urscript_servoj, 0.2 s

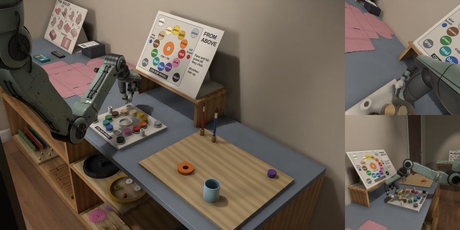R joints -71 23 95 1 -78 -1, 269 615 71, 1 4 -100, 31 95 4, 13, tips 20 33 148, 20 77 150, 8 54 75, -13 52 68. Torso joints 560. Base. Camera 554 -799 831, -5 86 -51, 100 7 2
servoj([-1.2392, 0.3929, 1.6549, 0.0108, -1.3618, -0.0174])
rq_move(225)
set_thumb([0.020, 0.033, 0.148])
set_index([0.020, 0.077, 0.150])
set_middle([0.008, 0.054, 0.075])
set_ring([-0.013, 0.052, 0.068])
set_torso([0.560])
set_base([0.000, 0.000, 0.0000])

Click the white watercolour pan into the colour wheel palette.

servoj([-1.2378, 0.3876, 1.6408, 0.0116, -1.3414, -0.0182])
rq_move(255)
set_thumb([0.022, 0.048, 0.145])
set_index([0.023, 0.062, 0.146])
set_base([0.000, 0.000, -0.0001])
